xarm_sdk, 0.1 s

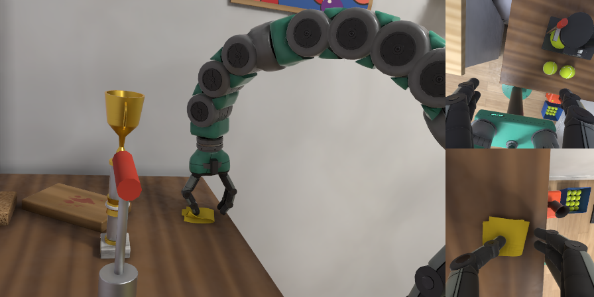R 443 -704 23, -12 0 -99, -99 1 12, 45, tips 0 -32 145, 12 31 147, -12 31 146. L 531 58 289, 0 0 -100, 14 -99 0, 126, tips 0 75 145, 12 -74 147, -12 -74 147. Camera 742 143 426, -33 -90 -27, -94 31 13
right.set_servo_cartesian([442.9, -704.2, 22.9, 173.3, 0.0, -90.8])
right.set_gripper_position(306)
right.move_thumb(0.0, -31.6, 145.5)
right.move_index(11.5, 30.8, 146.6)
right.move_middle(-11.5, 30.9, 146.5)
left.set_servo_cartesian([530.5, 57.7, 289.3, 180.0, 0.0, 8.3])
left.set_gripper_position(850)
left.move_thumb(0.0, 75.1, 145.4)
left.move_index(11.5, -74.1, 146.5)
left.move_middle(-11.5, -74.1, 146.5)

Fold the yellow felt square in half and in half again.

right.set_servo_cartesian([434.1, -704.1, 20.9, 173.8, 0.0, -90.8])
right.set_gripper_position(309)
right.move_thumb(0.0, -31.8, 145.7)
right.move_index(11.5, 30.6, 146.8)
right.move_middle(-11.5, 31.2, 146.5)
left.set_servo_cartesian([530.5, 57.6, 289.4, 180.0, 0.0, 8.2])
